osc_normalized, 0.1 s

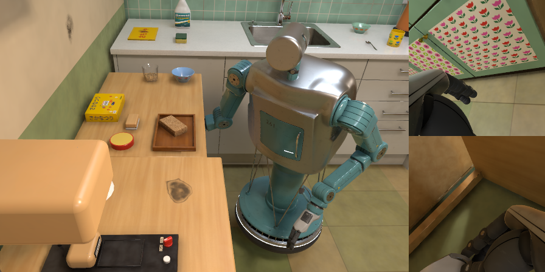R 514 -542 554, 72 -5 -69, 69 -5 72, 3, tips 15 34 125, 25 52 126, 6 52 125. L 290 220 448, 0 0 -100, -100 0 0, 96, tips 15 12 123, 21 -106 124, 4 -106 125. Camera 1169 469 1519, -61 -54 -58, -68 73 3

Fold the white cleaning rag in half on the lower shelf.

[-0.014, 0.057, -0.015, 0.000, 0.000, 0.000, 1.00, 0.000, 0.000, 0.000, 0.000, 0.000, 0.000, 0.000, 0.000, 0.000, 0.000, 0.000, 0.000, 0.000, 0.000, 0.000, -1.00, 0.000, 0.000, 0.000, 0.000, 0.000, 0.000, 0.000, 0.000, 0.000]
